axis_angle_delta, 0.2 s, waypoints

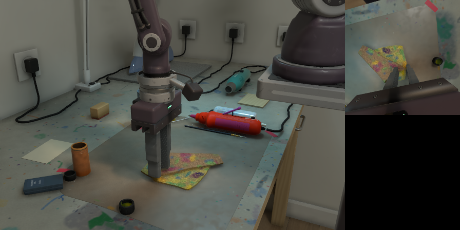R 355 89 28, 0 0 -100, 0 100 0, 26. Camera 72 601 381, 41 -83 -38, -90 -44 -1

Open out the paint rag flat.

position: 0.1 -0.2 -0.8; rotation: 0.68 -0.70 -0.23 0.2
